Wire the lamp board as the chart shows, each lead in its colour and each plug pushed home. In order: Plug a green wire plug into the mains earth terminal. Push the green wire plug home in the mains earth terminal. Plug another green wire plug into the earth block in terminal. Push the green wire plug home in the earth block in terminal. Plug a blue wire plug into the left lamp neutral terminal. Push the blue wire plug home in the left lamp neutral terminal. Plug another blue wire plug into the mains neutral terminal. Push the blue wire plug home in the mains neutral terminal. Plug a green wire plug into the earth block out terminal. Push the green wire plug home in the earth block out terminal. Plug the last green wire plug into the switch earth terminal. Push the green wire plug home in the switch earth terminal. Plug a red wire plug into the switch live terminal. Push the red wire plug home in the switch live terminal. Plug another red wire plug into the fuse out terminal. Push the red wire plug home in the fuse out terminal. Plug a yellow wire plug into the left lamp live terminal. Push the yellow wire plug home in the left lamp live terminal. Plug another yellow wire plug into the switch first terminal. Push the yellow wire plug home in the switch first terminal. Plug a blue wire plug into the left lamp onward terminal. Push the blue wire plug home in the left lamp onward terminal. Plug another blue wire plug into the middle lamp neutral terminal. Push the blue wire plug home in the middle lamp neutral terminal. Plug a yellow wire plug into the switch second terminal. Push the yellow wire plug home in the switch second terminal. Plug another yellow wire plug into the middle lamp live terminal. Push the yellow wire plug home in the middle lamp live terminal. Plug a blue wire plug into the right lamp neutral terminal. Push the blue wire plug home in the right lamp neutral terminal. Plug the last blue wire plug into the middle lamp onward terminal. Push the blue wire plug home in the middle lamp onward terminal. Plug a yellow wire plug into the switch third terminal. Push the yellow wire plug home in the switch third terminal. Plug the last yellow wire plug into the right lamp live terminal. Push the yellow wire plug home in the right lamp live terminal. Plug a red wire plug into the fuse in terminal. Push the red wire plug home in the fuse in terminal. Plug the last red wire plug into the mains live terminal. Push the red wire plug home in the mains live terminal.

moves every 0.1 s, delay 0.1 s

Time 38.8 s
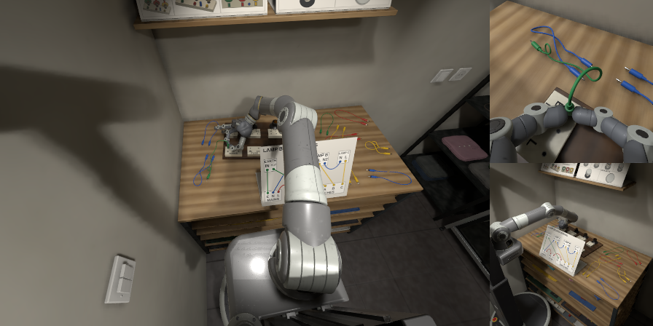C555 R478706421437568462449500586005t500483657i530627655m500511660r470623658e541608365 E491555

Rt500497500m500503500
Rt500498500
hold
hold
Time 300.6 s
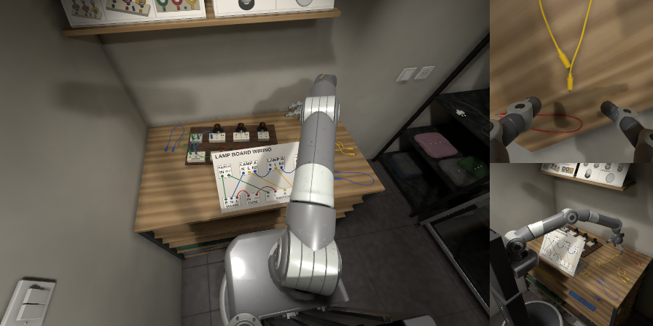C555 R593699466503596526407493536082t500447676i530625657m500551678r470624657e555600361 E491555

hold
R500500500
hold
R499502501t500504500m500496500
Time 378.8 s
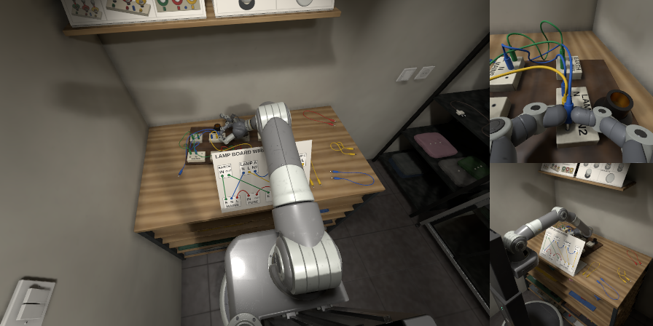C555 R465705441411546506507500600004t500482658i530625657m500510660r470626656e523607364 E491555

R503501499499500491500
R504501500500500491500e485488495
R505501500500500490500
R504501499499500490500
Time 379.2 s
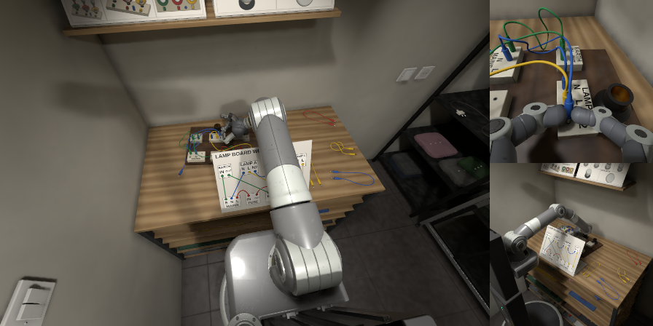C555 R467705441419559506507500600004t500482658i530625657m500510660r470626656e516601362 E491555

R503501499499500490500
R502501499499500491500
R502502500500500494500
R502503500
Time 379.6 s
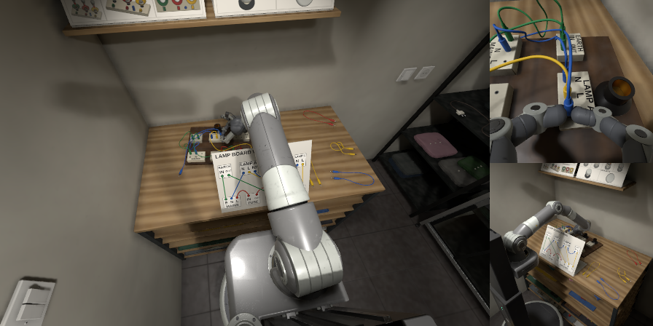C555 R468706441427568506507500600004t500482658i530625657m500510660r470626656e512597360 E491555

R502504500
R501504500
hold
hold
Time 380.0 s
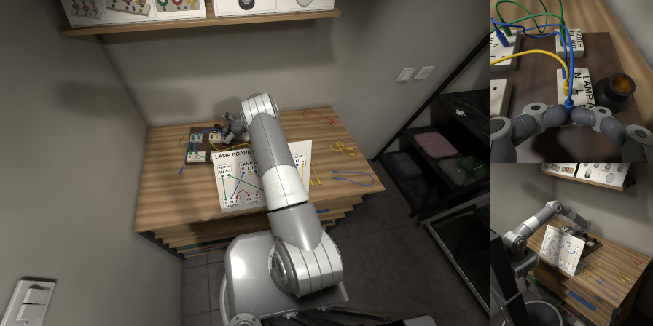C555 R469707441427568506507500600004t500482658i530625657m500510660r470626656e512598360 E491555

R499501499
R500501500
hold
hold
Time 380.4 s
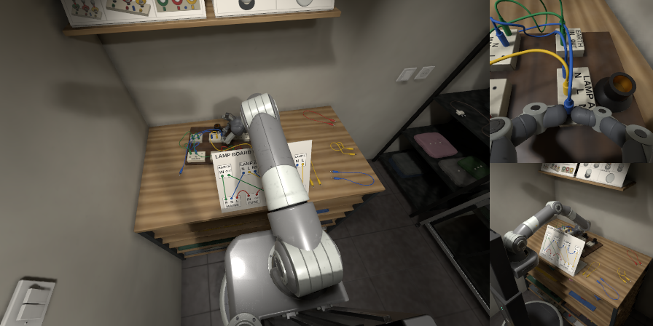C555 R469707441427568506507500600004t500482658i530625657m500510660r470626656e512598360 E491555

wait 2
Rt500505497m500492495
Rt500502499i500501500m500497498
R499499500t500499500m500501500
Rt500498500m500502500
Rt500496500m500503500
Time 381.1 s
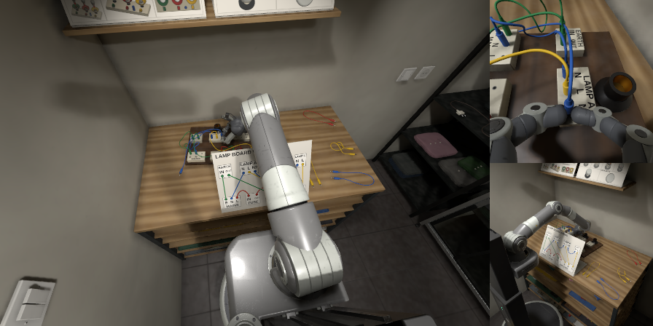C555 R469707441427568506507500600005t500482658i530625657m500510660r470626656e512598360 E491555

Rm500503500
Rt500499500m500505500
Rt500502500r500499501
hold
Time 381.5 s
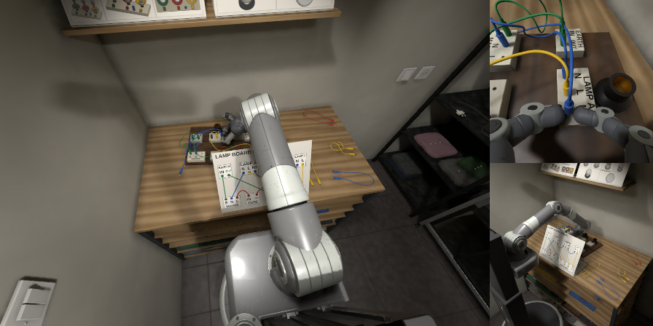C555 R468707441427568506507500600012t500479658i530625657m500514660r470626656e512598360 E491555

R499493500500500504500
R497486499500500508500r500499501
R498484499501500509500
R498486499501500508500
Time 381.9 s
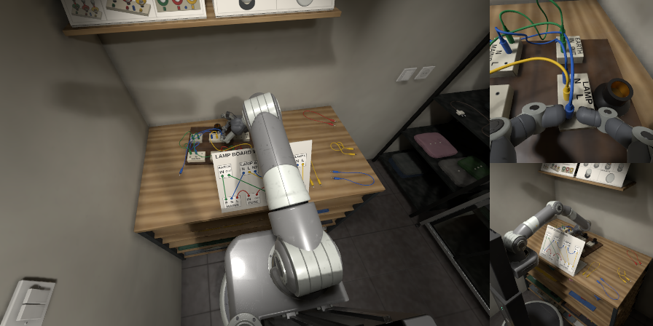C555 R467703441422563506508500600012t500481658i530625657m500516660r470625657e515596361 E491555

R499491500500500506500
hold
hold
hold
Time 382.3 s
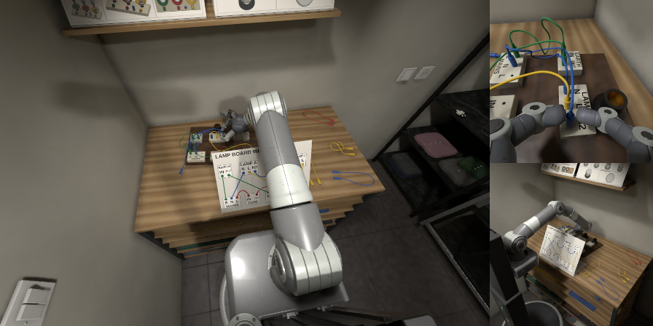C555 R467700441418557506507500600011t500481658i530625657m500516660r470625657e517596361 E491555

R500500500t500503500m500497500
R500501500t500505500m500495500
R500503500m500495500
R500504500t500504500m500495500
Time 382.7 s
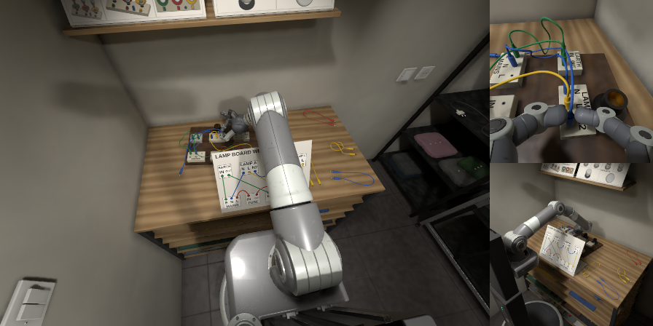C555 R467700441418557506507500600004t500485658i530625657m500512660r470625657e517597361 E491555

R500504500t500504500m500495500
R500505499m500495500
R500508499t500502498i500499501m500495497
R500510499t500504498i500497503m500493496r500497503
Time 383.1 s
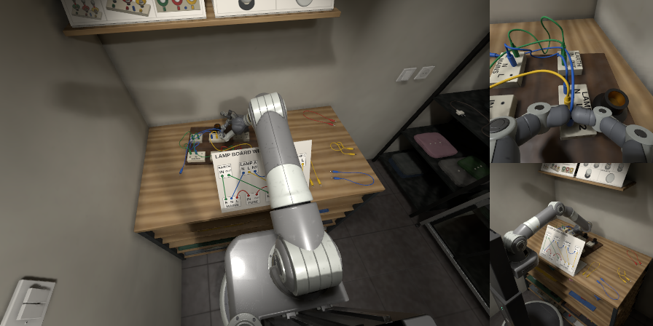C555 R466701441418557506507500600000t500487658i530625657m500510661r470625657e517597362 E491555

R500512500i500495504m500492495r500495504
R500512500t500505498i500495505m500491496r500494505
R500513500i500495504m500490495r500495504
R500514500t500506498i500493505r500494505
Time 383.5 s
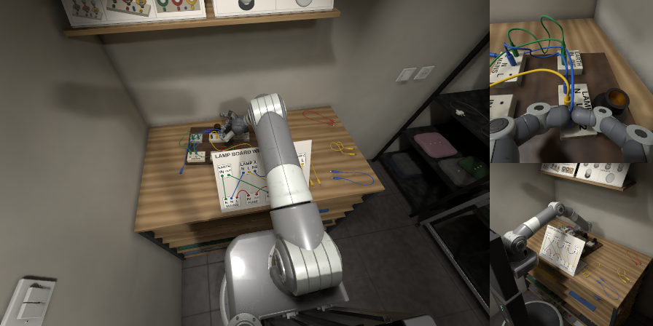C555 R466701441418557506508500600001t500486657i530620661m500510660r470620661e517598362 E491555

Rt500506498i500493505m500489495r500494505
R500513499t500507498i500494505m500488494r500495504
Rt500507497i500493504r500498501
Rt500508497i500495503m500487493r500501499
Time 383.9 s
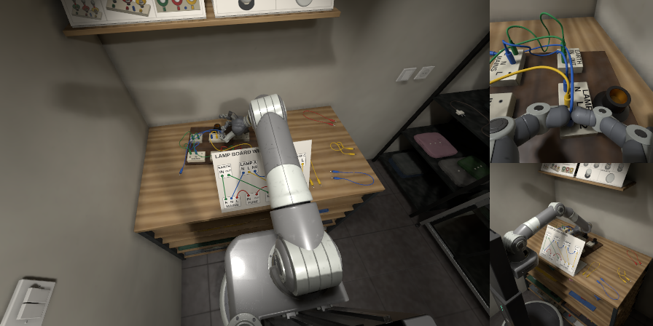C555 R466702441418557506508500600000t500486657i530612667m500510660r470613667e517599362 E491555

Ri500499501m500486492r500499500
Rt500509496i500497502m500485492r500496503
R499510498m500485491r500494504
R500510499i500499500m500484491r500494504
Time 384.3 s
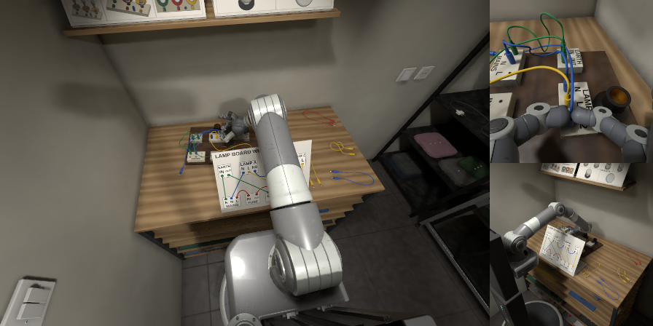C555 R466702441418557506508500600000t500486657i530608670m500510660r470611668e517599362 E491555

R501511500t500510495i500498501m500483490
R501511501i500497502r500496502
R500511502t500511495i500495503m500482489r500496502
R499511501
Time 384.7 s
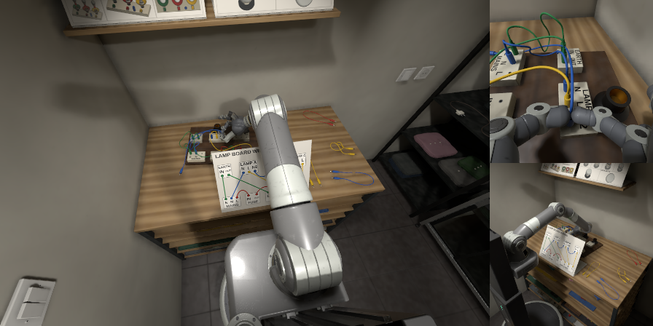C555 R466702441418557506508500600000t500486657i530605672m500510660r470605671e517599363 E491555

R498510500t500512494i500497501m500481488r500495502
R499510499i500497501m500480488r500495503
Ri500496502m500479487r500494503
Rt500513494i500495502r500495502
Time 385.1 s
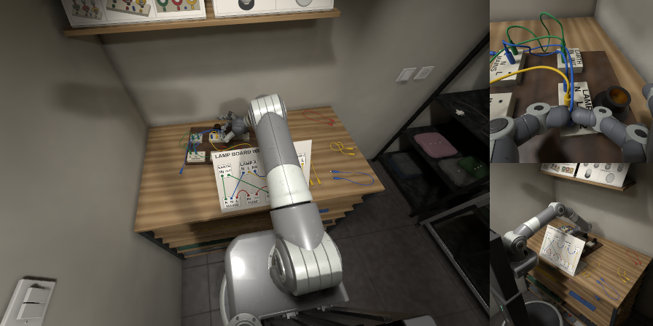C555 R466702441418557506508500600000t500486657i530600674m500510660r470600674e517599362 E491555

R500510500
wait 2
R499507500t500511494i500502499m500481488r500502499
R499503500t500505498i500513494m500491494r500512494
R499501500t500498500i500519490m500502498r500522487
